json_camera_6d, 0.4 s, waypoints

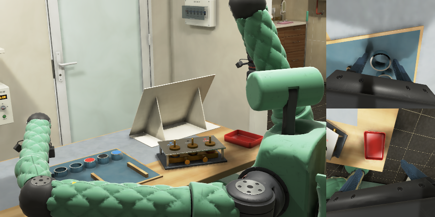R 405 -55 1944, 3 96 29, 48 -27 83, 110. L -448 257 1671, 3 96 29, -23 -28 93, 69. Camera 737, -3 -96 -29
{"right": {"position": [0.405, -0.055, 1.944], "rotation": [-0.875, -0.118, 0.470, 0.484, -0.271, 0.832], "gripper": 0.110}, "left": {"position": [-0.448, 0.257, 1.671], "rotation": [-0.973, 0.093, -0.212, -0.230, -0.277, 0.933], "gripper": 0.069}}

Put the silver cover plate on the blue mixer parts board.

{"right": {"position": [0.406, -0.055, 1.944], "rotation": [-0.875, -0.118, 0.470, 0.484, -0.270, 0.832], "gripper": 0.110}, "left": {"position": [-0.447, 0.198, 1.655], "rotation": [-0.973, 0.093, -0.212, -0.230, -0.278, 0.933], "gripper": 0.069}}
